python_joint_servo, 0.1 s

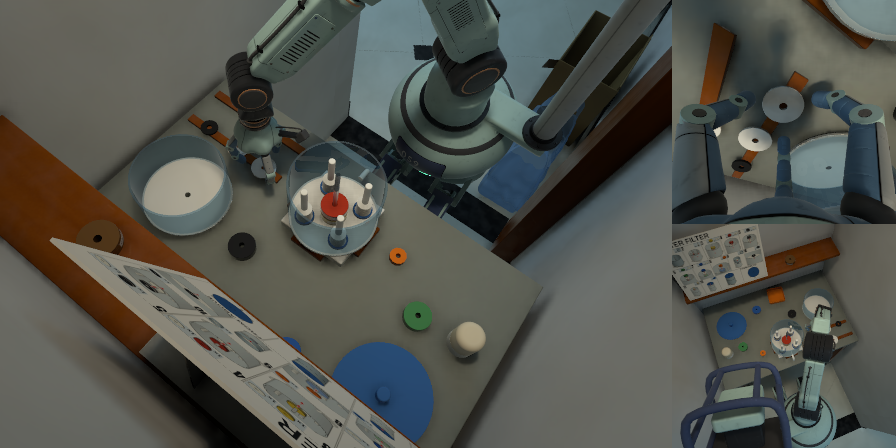R joints 33 16 113 9 42 -40, 352 -234 38, 0 0 -100, 100 2 0, 72, tips 0 -44 147, 38 22 147, -38 22 146. Torso joints 155. Base. Camera 713 192 916, -36 -22 -91, -62 79 6
arm.servo_j([0.571, 0.282, 1.965, 0.158, 0.735, -0.696])
arm.gripper.move(0.072)
arm.move_thumb(0.000, -0.044, 0.147)
arm.move_index(0.038, 0.022, 0.147)
arm.move_middle(-0.038, 0.022, 0.146)
torso.move(0.155)
base.move(0.000, 0.000, 0.000)

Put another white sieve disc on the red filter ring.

arm.servo_j([0.567, 0.312, 1.976, 0.165, 0.692, -0.702])
arm.move_index(0.037, 0.021, 0.147)
arm.move_middle(-0.037, 0.021, 0.146)
